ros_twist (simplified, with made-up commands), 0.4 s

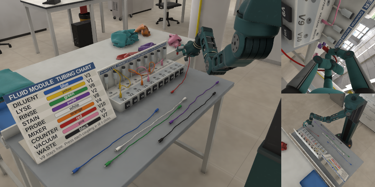R 627 -396 1052, 90 -12 -43, 42 -5 90, 15, tips 0 30 107, 8 5 149, -7 4 149. Base. Camera -168 782 1625, 59 -60 -54, -72 -69 0

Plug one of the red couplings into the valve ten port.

twist: {linear: {x: 0.013, y: -0.018, z: -0.131}, angular: {x: -0.02, y: 0.00, z: 0.01}}
gripper: {position: 0.000}
thumb: {thumb_x: 0.000, thumb_y: 0.000, thumb_z: 0.000}
index: {index_x: 0.000, index_y: 0.000, index_z: 0.000}
middle: {middle_x: 0.000, middle_y: 0.000, middle_z: 0.000}
cmd_vel: {linear: {x: 0.000, y: 0.000}, angular: {z: 0.000}}
